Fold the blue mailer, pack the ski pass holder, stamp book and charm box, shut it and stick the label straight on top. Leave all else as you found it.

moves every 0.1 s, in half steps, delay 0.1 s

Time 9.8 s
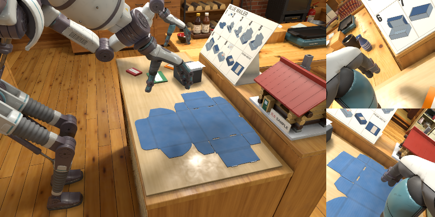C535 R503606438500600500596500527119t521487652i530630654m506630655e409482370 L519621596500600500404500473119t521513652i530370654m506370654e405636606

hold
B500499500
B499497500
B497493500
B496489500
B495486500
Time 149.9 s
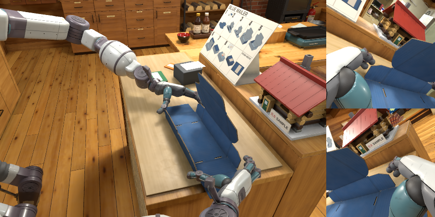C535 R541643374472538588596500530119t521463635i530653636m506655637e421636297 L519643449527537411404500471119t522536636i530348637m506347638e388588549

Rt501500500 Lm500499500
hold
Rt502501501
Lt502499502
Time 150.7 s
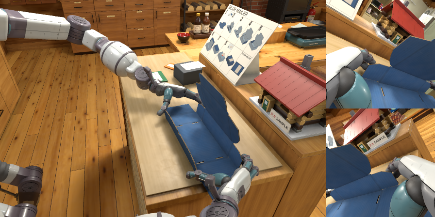C535 R541643376471537588595500531119t520460633i530649640m506650641e421636298 L519643448526538411404500471119t519539636i530350640m506350642e390588548

R500500508500502500500i500488508m500489508 L500502492t503500498i500512508m500511508
Ri500502498m500489507 Li500501500m500511507
Rm500489506 Lm500512507
Rm500489504 Lm500512504
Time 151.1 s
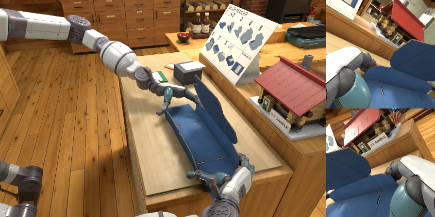C535 R542643376470537588595500532119t519459633i530642646m506636651e422635298 L519643447526538411404500472119t519542632i530359647m506364651e390588548

R497502505t502504503i500497502m500500499 Lt503497502i500500501m500500499
Rt502506504i500493504m500502498 Lt502492506i500506504m500499499
Lt502486509i500512505m500501499
Rm500499500 Lt503482511i500515505m500506501
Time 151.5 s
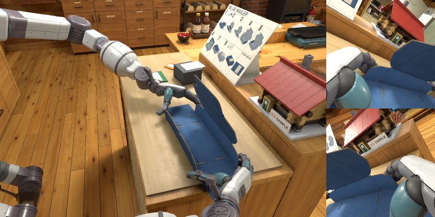C535 R541643376470537588595500532119t519461634i530640646m506635651e422635298 L519642448526538411404500472119t519537635i530362648m506367652e390588548

Rt503503502i500499501 Lt503488507i500508502m500505501
R498504509m500497501 L503504489t502496501i500502501m500504501
Rt501503502m500500501 Lt500497502i500505503m500506502
Ri500499500 L501500496t501493504i500506504m500506502
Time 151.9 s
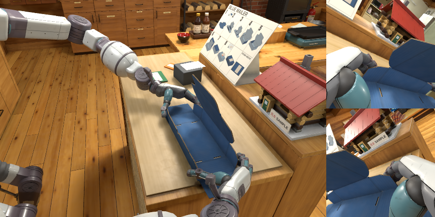C535 R541643376471537588595501531119t522463636i530639647m506632652e422636298 L520643446527538411404500471119t519526643i530369650m506372653e391588547

R499500504t500503502 L501500496t502490505
R500500506i500499501m500499500 L502500493t501489504i500510504m500509500e501508498
R500500508 L502500493t500489504i500510504m500509500e499510496
R500500508t500502502i500499501 L500502494t500491503e501504498
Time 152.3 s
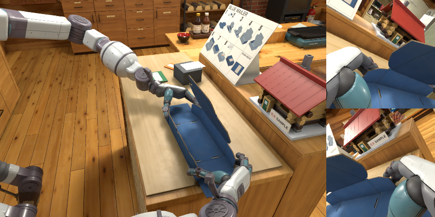C535 R541643377471538588595501531119t521465637i530638648m506633652e422636298 L520643446528538412405500470118t521517648i530377655m506379655e391587547

R498498507t500503502i500498500m500499500 L500500494t501492503i500506502m500506500e503498497
R496502507t501503502i500498500 L500504492t502493502i500505501e505500496
R497498509t501504502i500498500m500499500 L503500491t501490503i500508501m500508500e507500496
R497500511t502504502i500498501m500499500 L503502489m500508500e509500495
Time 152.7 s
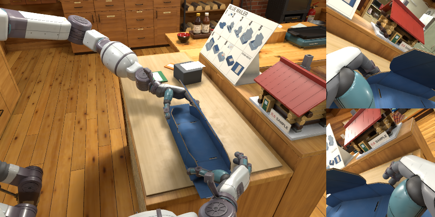C535 R541643378471538588595500531119t519467638i530636648m506632652e421636298 L520643445527538411404500471106t520510651i530382657m506384655e391588547

R499500511t502504503m500498500 L502502487t501497501i500503500m500506500e509498495
R498500513t503504503i500498501 L502502487t500502500i500497499m500502500e508498493
Rt502504503i500498501 L502502491t500507498i500493498m500499500e507498496
Rt502504503i500498501m500499501 Lt501498502i500505498m500509499e504498499
